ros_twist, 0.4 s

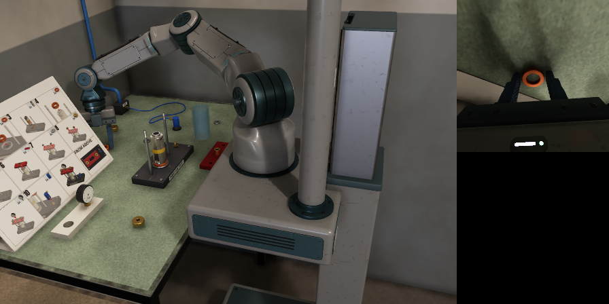R 637 -152 15, -9 15 -98, -82 -57 -1, 44. Base. Camera -162 836 671, 30 -81 -50, -95 -32 -5

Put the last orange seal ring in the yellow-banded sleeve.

twist: {linear: {x: -0.001, y: 0.002, z: 0.024}, angular: {x: 0.00, y: 0.00, z: 0.00}}
gripper: {position: 0.031}
cmd_vel: {linear: {x: 0.000, y: 0.000}, angular: {z: 0.000}}
